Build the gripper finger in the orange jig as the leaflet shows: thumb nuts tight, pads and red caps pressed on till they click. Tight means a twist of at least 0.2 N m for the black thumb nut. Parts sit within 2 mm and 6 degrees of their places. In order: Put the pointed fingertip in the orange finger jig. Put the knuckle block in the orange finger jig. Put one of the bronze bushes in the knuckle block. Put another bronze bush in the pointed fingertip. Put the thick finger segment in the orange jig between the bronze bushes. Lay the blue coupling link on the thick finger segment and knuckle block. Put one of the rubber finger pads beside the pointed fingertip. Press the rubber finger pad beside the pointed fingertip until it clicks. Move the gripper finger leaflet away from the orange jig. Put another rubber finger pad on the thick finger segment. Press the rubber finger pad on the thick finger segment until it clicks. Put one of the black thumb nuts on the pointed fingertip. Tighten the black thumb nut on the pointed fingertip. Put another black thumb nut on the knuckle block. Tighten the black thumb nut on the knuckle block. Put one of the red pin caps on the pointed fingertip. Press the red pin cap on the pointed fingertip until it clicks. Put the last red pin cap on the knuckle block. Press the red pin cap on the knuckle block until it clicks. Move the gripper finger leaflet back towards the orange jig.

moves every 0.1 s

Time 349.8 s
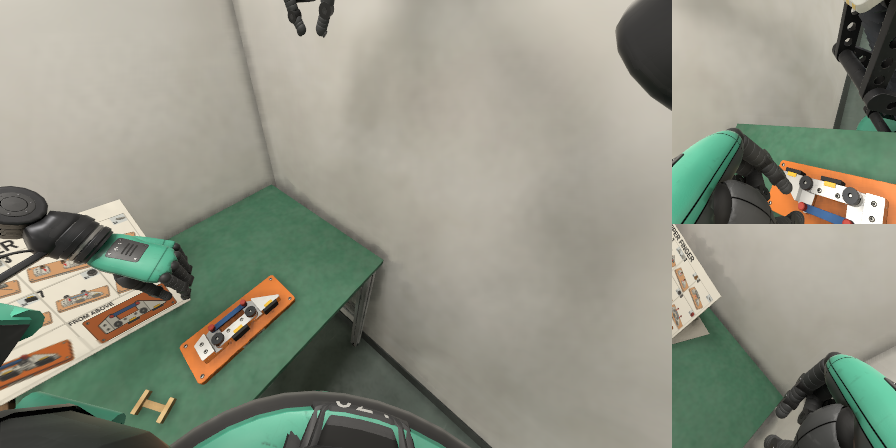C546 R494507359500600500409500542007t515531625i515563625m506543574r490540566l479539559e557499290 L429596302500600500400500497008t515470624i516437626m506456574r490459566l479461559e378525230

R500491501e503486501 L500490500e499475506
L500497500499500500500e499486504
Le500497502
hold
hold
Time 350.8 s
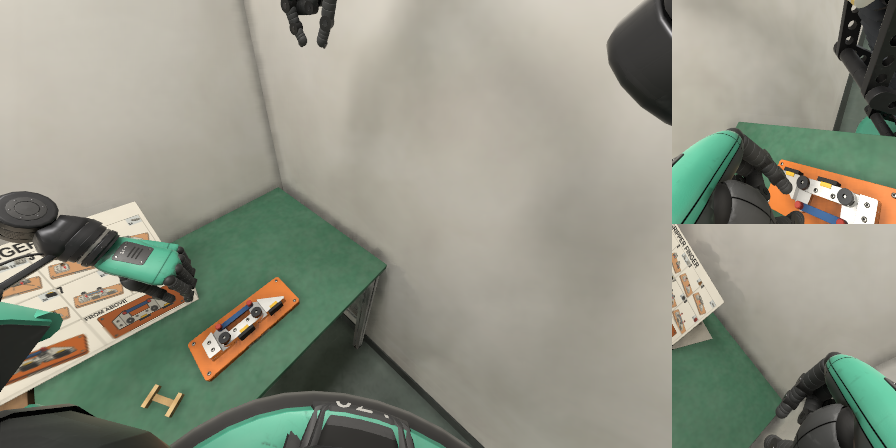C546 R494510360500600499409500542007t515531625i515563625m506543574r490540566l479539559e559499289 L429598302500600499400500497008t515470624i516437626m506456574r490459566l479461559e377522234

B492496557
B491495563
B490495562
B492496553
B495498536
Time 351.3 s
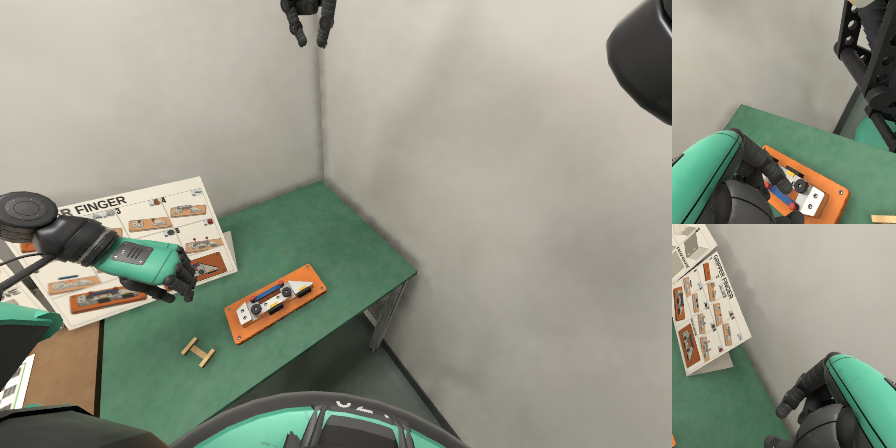C545 R494509360500600500409500542007t515531625i515563625m506543574r490540566l479539559e559499291 L429598303500600500400500497008t515470624i516437626m506456574r490459566l479461559e378522235

B498499516
hold
hold
hold
hold
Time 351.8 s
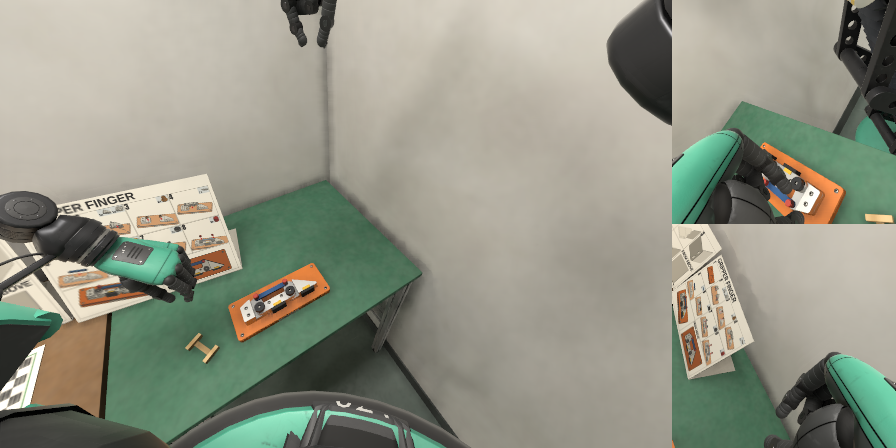C546 R494509360500600499409500542007t515531625i515563625m506543574r490540566l479539559e558499290 L429598302500600499400500497008t515470624i516437626m506456574r490459566l479461559e377522232

hold
Lt500502500i500497500m500500501
Lt500511502i500486502m499499512
Lt500526502i502472502m498484537
Lt500536499i506466499m498454547
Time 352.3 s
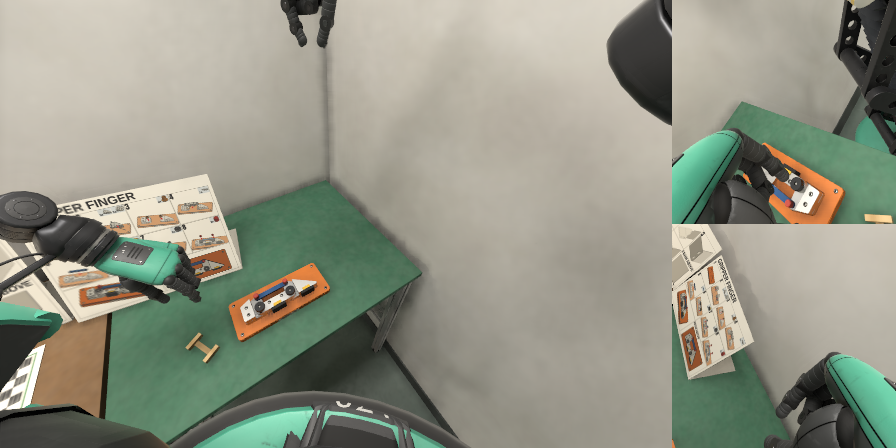C546 R494509360500600500409500542007t515531625i515563625m506543574r490540566l479539559e558499290 L429598303500600499400500497039t515487627i517415628m505450601r490459566l479461559e377522232

Lt500530497i504473497m500442536
Lt500519497i506485497m502460514
Lm502478501
Lm501491499
hold
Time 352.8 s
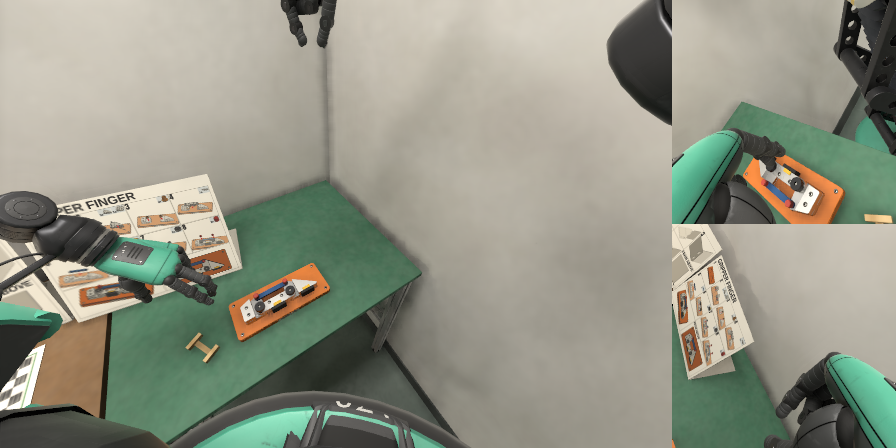C546 R494509360500600500409500542007t515531625i515563625m506543574r490540566l479539559e558499290 L429598303500600499400500497096t515512623i524394624m506395625r490459566l479461559e377522232

hold
R502500500 L499499501500499500500t500498501i500502501m500502500
R509500498 L495496505499496501500
R516499497 L490493510499492502500t500494501i500502501
R520499496 L484489516498487503500i500504501m500505500
R519499496 L478487521497482504500t500493502i500505501r500500499
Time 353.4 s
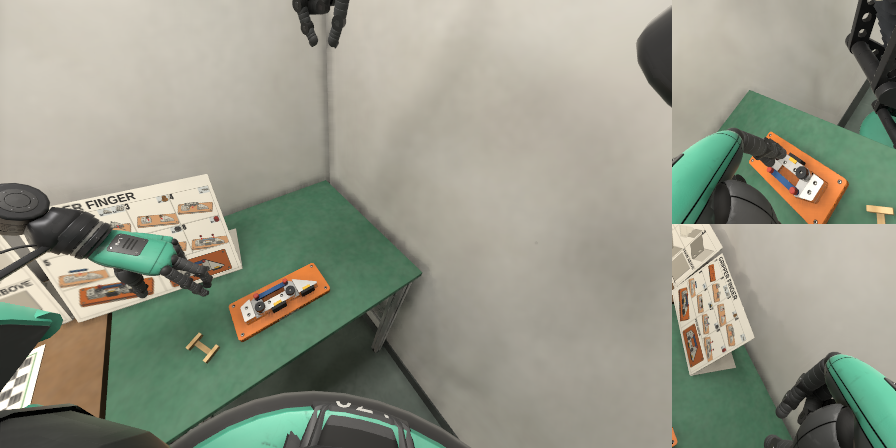C546 R499509359500600500409500542007t515531625i515563625m506543574r490540566l479539559e564499290 L425595306498600498401498487095t515508624i524398626m506397625r490459566l479461559e378522232

R519500496 L470483527495477506500t500499501i500499500m500501500r499500500
R519500496 L465482531495474506500t500495500i500501499m500505500
R519500497 L463481535494471506500t500493499i500504498m500510500
R519499497 L464482537494469506500t500492499m500512500
R519499496 L465482538494468506500t500491499i501503498m500512500
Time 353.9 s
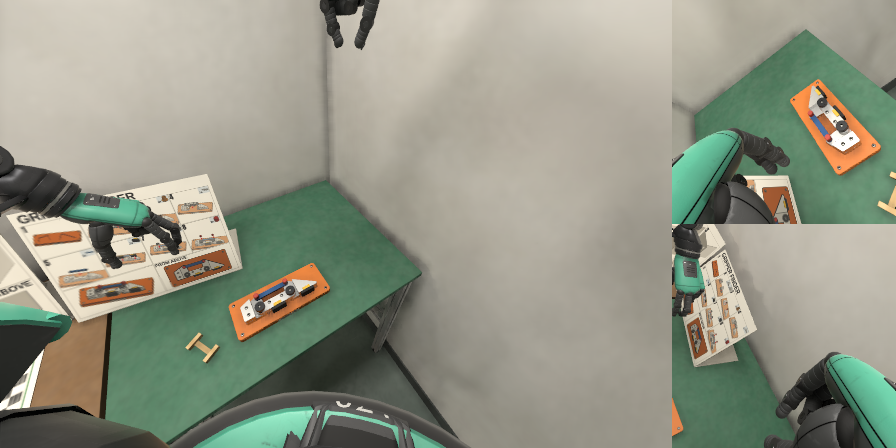C546 R507509357500600500409500542007t515531625i515563625m506543574r490540566l479539559e574500289 L410587320493599487415487449077t515499625i523407627m506407625r490459566l479461560e377520237

R519499496 L465483538495468506500t500489500i501506499m500511500
R513499497500500500500 L465484539495468506500t500495500i500512500m500505500
L465485540495467505500t500496500i500512500m500505500
L464487540495467504500t500497500i500505500m500505500
L461489539494468504500i500505500
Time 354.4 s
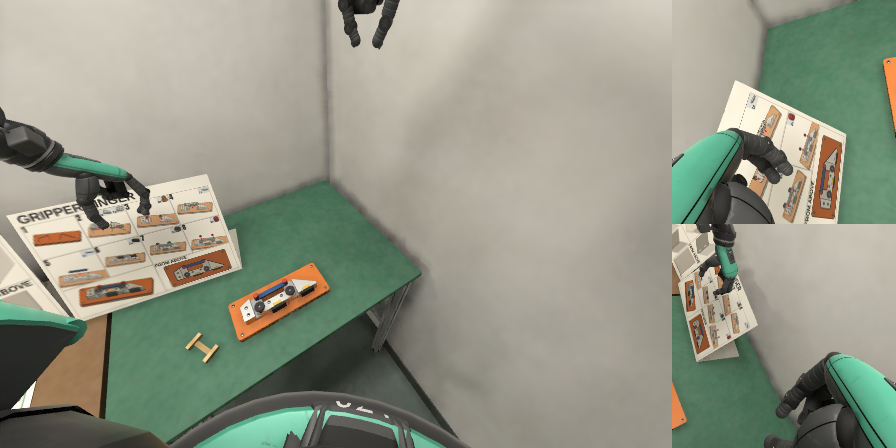C546 R514509356500600500409500542007t515531625i515563625m506543574r490540566l479539559e578501288 L390578341497596472462473412053t515488624i524420625m506420625r490459566l478461560e376524251

L460489539493468503500t500496500i500505500m500505500
L460489540493468502500t500496500
R501500500 L462491538494470502500t500496500
L465495535494472503500t500496500i500502500m500502500
L471499532494476503500t500491499i499505499m500505499r500500498l500500498
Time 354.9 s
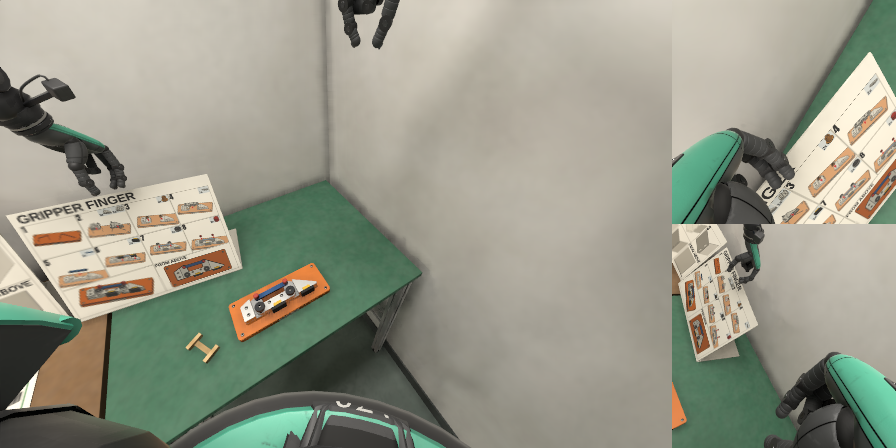C546 R514509356500600500409500542007t515531625i515563625m506543574r490540566l479539559e578501288 L371574360513592463512462408042t515483624i524425625m506425625r490459566l478461560e382536274

L478502529494480503500t500499500i500501500m501500500r501500500l501500500
L485505524495486504500i500498500
L490505518497491504500m500497500r500500501l500500501
L495503511499496503500
hold
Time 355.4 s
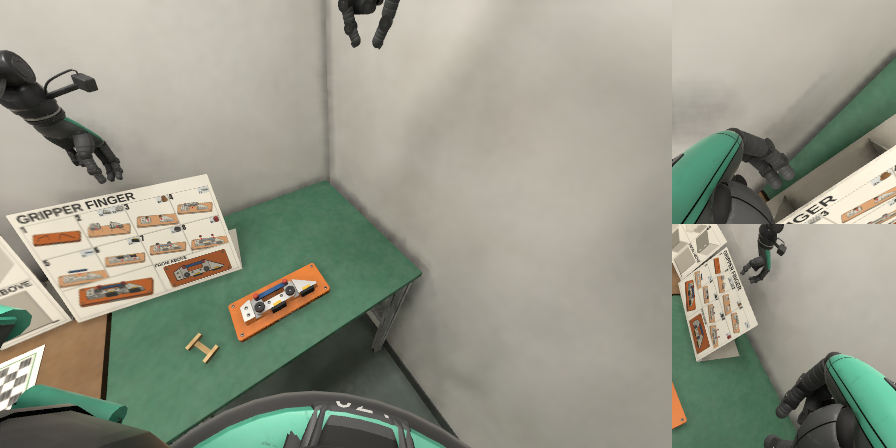C546 R514509356500600500409500542007t515531625i515563625m506543574r490540566l479539559e578501288 L364576370519590461534456417041t515481624i524425625m506425625r490460566l478461560e393537292

hold
L499499499500500501500
hold
hold
hold
R500500501
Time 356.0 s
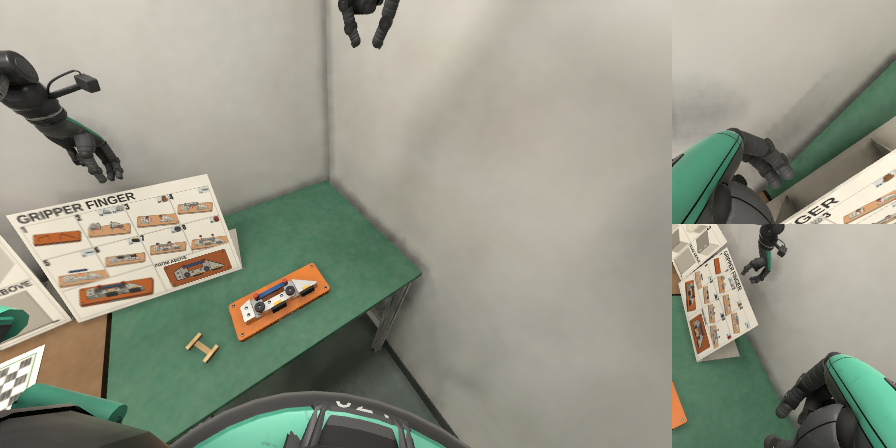C546 R514509356500600500409500542007t515531625i515563625m506543574r490540566l479539559e578501288 L364576370518590460535456417042t515481624i524425625m506425625r490460566l478461560e393537293

hold
hold
hold
L501508497t500497500i500501500
L502516494t500492499i500503500m500503500r500500499l501500499
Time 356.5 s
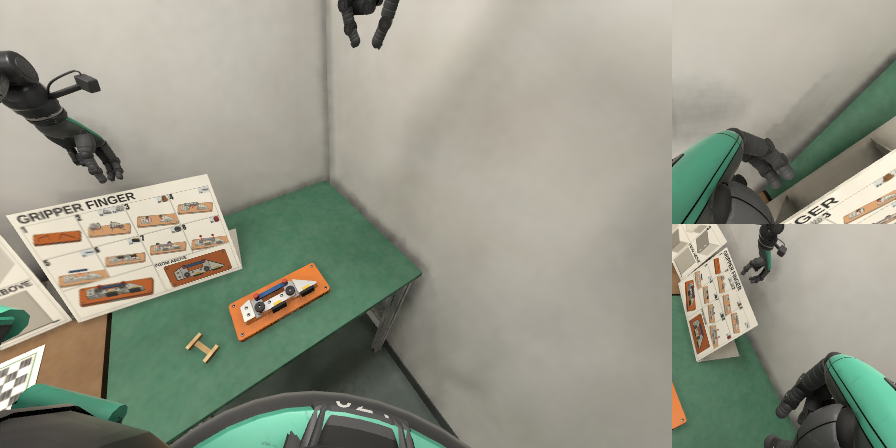C546 R513509356500600500409500542007t515531625i515563625m506543574r490540566l479539559e578501288 L364576370518590461535457417041t515481624i524425625m506425625r490460566l478461560e393538292

L502522491t500497500i500504500r500501500l501500500e487506483
L503522490t500493499m500504500r500500499l501500499e487505483
L503520490t500500501m500501500r500500501l500500501
L503517492t500496500i500502500m500502500l500500501
L502510495t501489498i499507499m500506499r500500498l500500498
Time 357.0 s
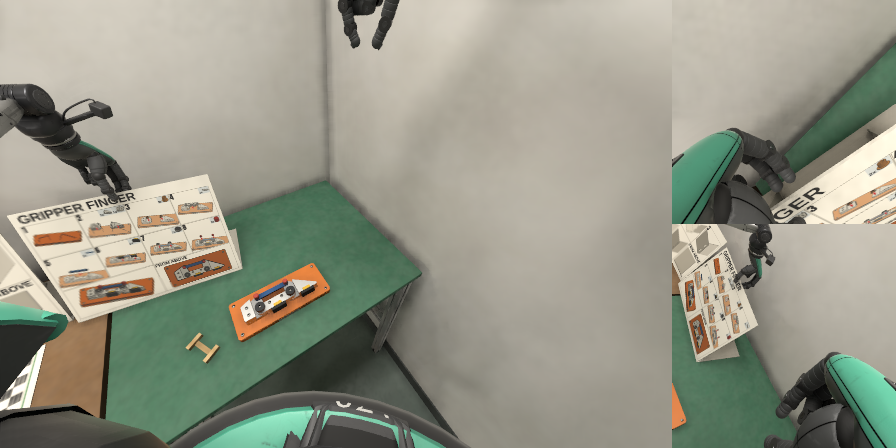C546 R513509356500600500409500542007t515531625i515563625m506543574r490540566l479539559e578501288 L366587366518590460535457417031t515475624i524429625m506429625r490460566l479461560e387541284

L501504498t500502500i500501500m500501500r500500501l501500500
L500500500r500500501l500500501
Lt499502501i501500501m500501501r500500501l500500501
Lt500496500i500504500m500504500
Li500505500
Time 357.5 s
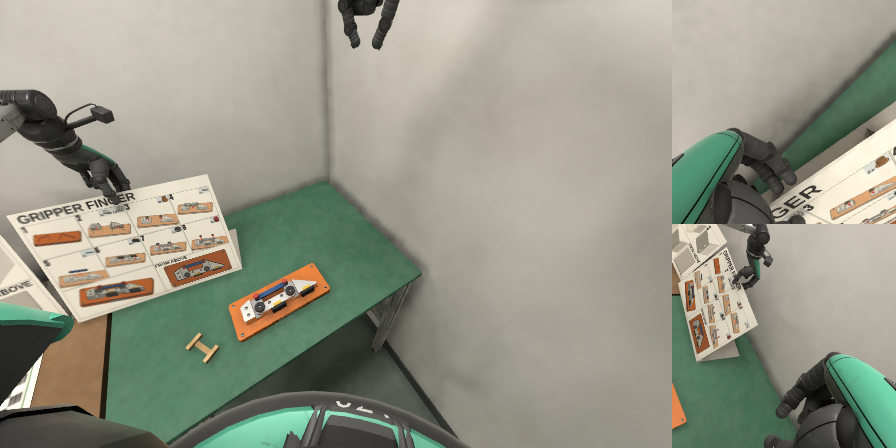C546 R514509356500600500409500542007t515531625i515563625m506543574r490540566l479539559e578501288 L366588365518590460535457417024t515472624i524433626m506433625r490460566l479461560e387541283

Lt500495500i500506500m500505500
Li500505500m500504500
Lt500497500i500505500m500504500
Lt500496500i500505500m500505500
Lt500496500i500505500
